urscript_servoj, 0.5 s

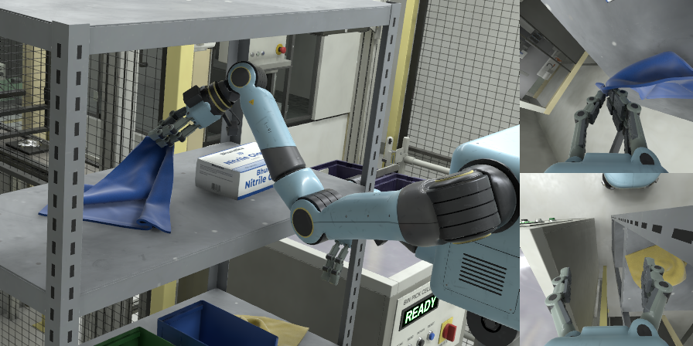R joints 27 0 81 0 -108 0, 516 -242 1100, 0 0 -100, 0 100 0, 104. L joints 62 -11 77 -34 -93 54, 715 251 1493, 67 40 -63, -72 55 -41, 3. Torso joints 747. Camera -530 1491 2004, 58 -75 -31, -77 -64 10
servoj([0.4768, 0.0007, 1.4120, 0.0005, -1.8898, 0.0000]) # right
rq_move(0) # right
servoj([1.0800, -0.1844, 1.3443, -0.5895, -1.6272, 0.9425]) # left
rq_move(247) # left
set_torso([0.747])

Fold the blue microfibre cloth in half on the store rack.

servoj([0.4760, 0.0009, 1.4135, 0.0007, -1.8904, -0.0002]) # right
servoj([0.9435, -0.2179, 1.5756, -0.6697, -1.7568, 0.9020]) # left
rq_move(255) # left
